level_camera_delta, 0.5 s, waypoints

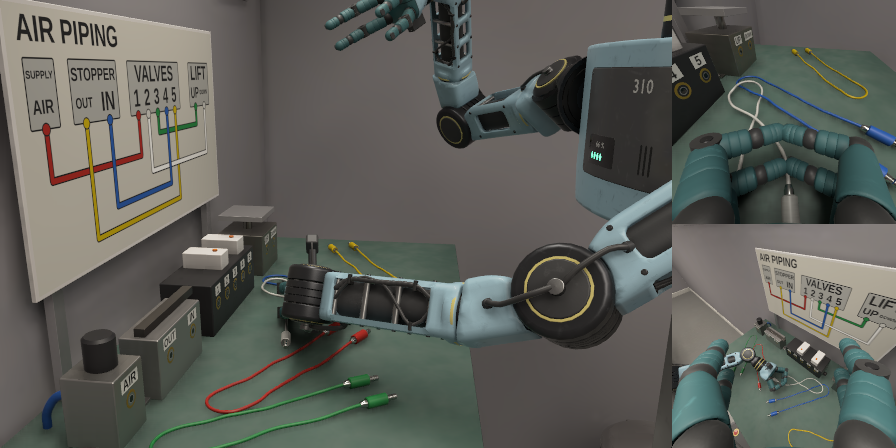R 40 -64 982, -70 48 -53, -57 8 82, 112, tips 19 -66 131, 19 66 131, -19 66 131, -19 -66 131. L -35 361 897, -2 41 91, 100 0 2, 0, tips 19 4 110, 19 -6 111, -19 -4 109, -19 8 110. Base. Camera 380, 0 25 97, 100 0 0

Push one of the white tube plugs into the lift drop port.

R500500500500500500500 L500500500500500500519t500514500i500487499m500484501r500512500 B500500500
